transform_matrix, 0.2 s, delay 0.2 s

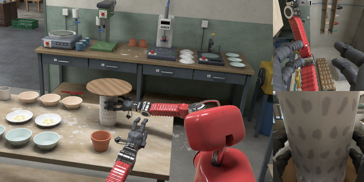R 601 -788 160, 98 -20 0, 20 98 0, 111, tips 18 -61 148, 18 66 147, -18 66 147, -18 -60 148. L 356 -353 256, -15 -97 17, 3 17 99, 55, tips 18 36 147, 18 -36 146, -18 -36 146, -18 35 146. Camera 244 902 963, 11 -92 -39, -99 -14 6
right matrix: 0.005 0.204 0.979 0.601 0.003 0.979 -0.204 -0.788 -1.000 0.004 0.005 0.160; gripper: 0.111; thumb: 0.018 -0.061 0.148; index: 0.018 0.066 0.147; middle: -0.018 0.066 0.147; ring: -0.018 -0.060 0.148
left matrix: 0.988 0.029 -0.153 0.356 -0.156 0.166 -0.974 -0.353 -0.003 0.986 0.168 0.256; gripper: 0.055; thumb: 0.018 0.036 0.147; index: 0.018 -0.036 0.146; middle: -0.018 -0.036 0.146; ring: -0.018 0.035 0.146

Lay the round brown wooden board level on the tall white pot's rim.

right matrix: 0.004 0.204 0.979 0.512 0.003 0.979 -0.204 -0.769 -1.000 0.003 0.003 0.160; gripper: 0.126; thumb: 0.018 -0.075 0.147; index: 0.018 0.073 0.147; middle: -0.018 0.073 0.147; ring: -0.018 -0.074 0.147
left matrix: 0.988 0.028 -0.153 0.355 -0.155 0.166 -0.974 -0.353 -0.002 0.986 0.168 0.256; thumb: 0.018 0.035 0.147
